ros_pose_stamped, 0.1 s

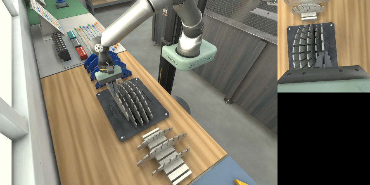R 183 -592 146, 35 1 -94, 1 -100 0, 5. Base. Camera 662 -721 674, -59 32 -74, 49 87 -2
pose: {position: {x: 0.1826, y: -0.5915, z: 0.1461}, orientation: {x: -0.984, y: -0.004, z: -0.178, w: 0.003}}
gripper: {position: 0.0047}
base: {forward: 0.0000, left: 0.0000, turn_left: 0.000}

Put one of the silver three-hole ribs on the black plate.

pose: {position: {x: 0.1817, y: -0.5918, z: 0.1081}, orientation: {x: -0.984, y: -0.002, z: -0.177, w: 0.001}}
gripper: {position: 0.0000}
